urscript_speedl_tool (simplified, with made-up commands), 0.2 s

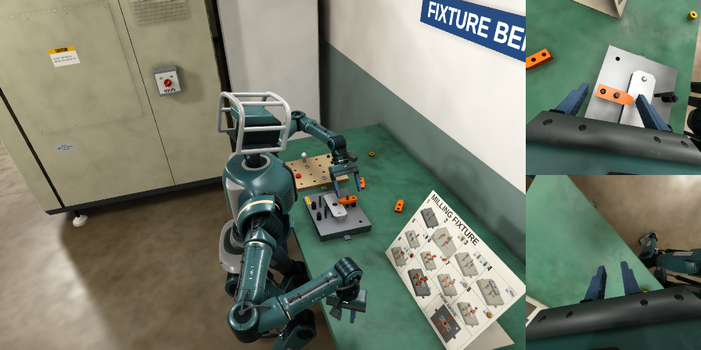R 142 1018 668, 0 100 0, -95 -1 32, 27. L 254 972 1217, 16 83 -54, -96 -1 -29, 85. Base. Camera 1085, -6 57 82, 99 11 0

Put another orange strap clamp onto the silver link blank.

right: speedl(in_tool([0.000, 0.000, 0.000, 0.00, 0.00, 0.00]), a=5)
right: rq_move(193)
left: speedl(in_tool([0.072, -0.134, -0.031, 0.79, -0.35, -1.28]), a=5)
left: rq_move(151)
set_base([0.000, 0.000, 0.00])
